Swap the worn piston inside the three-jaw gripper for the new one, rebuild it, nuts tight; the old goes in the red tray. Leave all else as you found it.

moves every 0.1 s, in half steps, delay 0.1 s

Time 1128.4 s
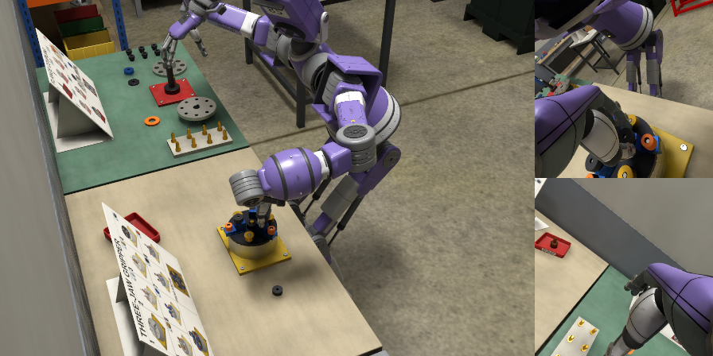C540 R434719659500600500410500457096t515488623i521606624m504606625r487607622e435709731 L492772535499600500472500404017t515470624i524437625m504439624r490458556e548718540

L502500499499622498500e453478509
L502500499499614498500e472468509
L500500500500572500500t502467486m501514494r500499500
L501500502500528500500
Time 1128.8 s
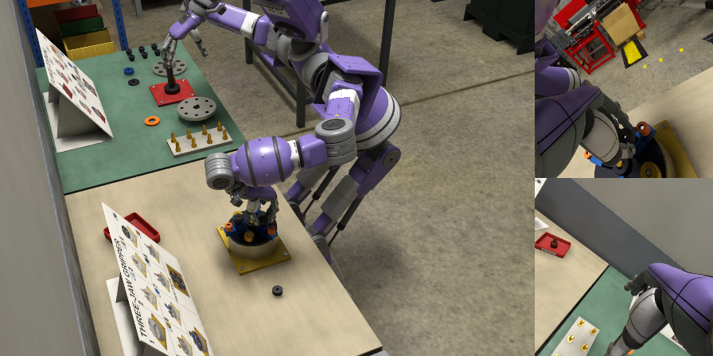C540 R434719659500600500410500457096t515488623i521606624m504606625r487607622e435709731 L492772535500600500409500458017t515470624i524437625m504439624r490458556e537713541

hold
hold
L500498500500496500500t502475491i497515495m501512495
L500498500500492500500t501491498i499505499m501504499
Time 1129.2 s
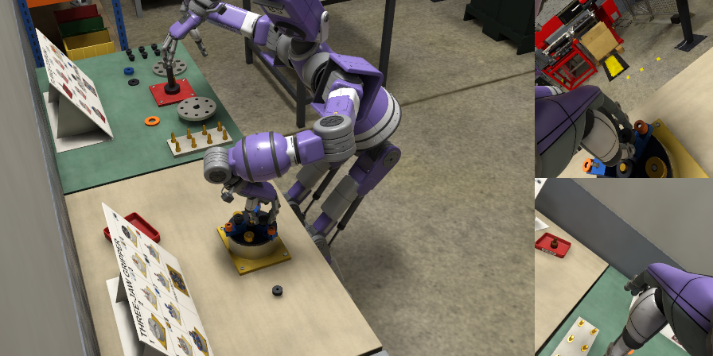C540 R434719659500600500410500457096t515488623i521606624m504606625r487607622e436709731 L492772535500600500404500470017t514470624i524437625m504438625r490457556e536712541

L500498500500482500500t500501500i500499500m499500500
L500496500500466500500t500501500i500499500m499499500
L500496500500432500500t500501499i500498499m499498499
L500498500500400500500t501501499i500498499m500498499e530506497
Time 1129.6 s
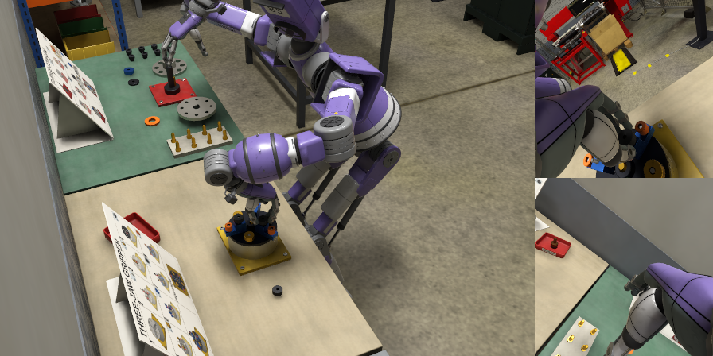C540 R434719659500600500410500457096t515488623i521606624m504606625r487607622e436709731 L492772535500600500409500458022t514473624i524435626m504437625r490457556e537712541

L503500500500382500500t501504500i500494500m500494500r500501502
L502498499500380500500t501504500i500495500m501495500r500501505
L502498499501378502500t501503501m502496501r500503506e583516496
L500500500500378503500t501501500r500502506
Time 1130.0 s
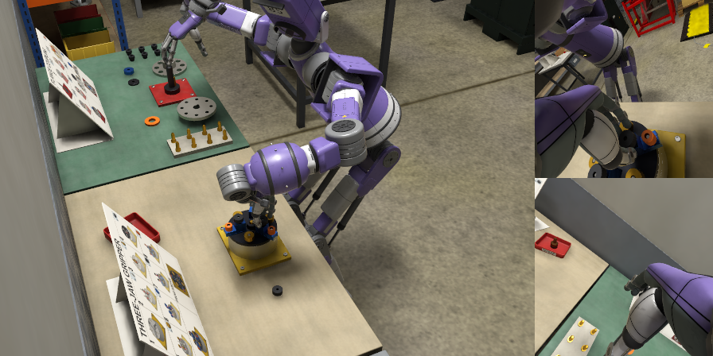C540 R434719659500600500410500457096t515488623i521606624m504606625r487607622e436709731 L492771535501600499464500407030t514476624i524430625m504432625r490458558e545715540

L501502502500378503500t500499500r500501505
L500500500501378502500t500499500i500501500
L500500500501376502500r500500502
L500500500501376502500
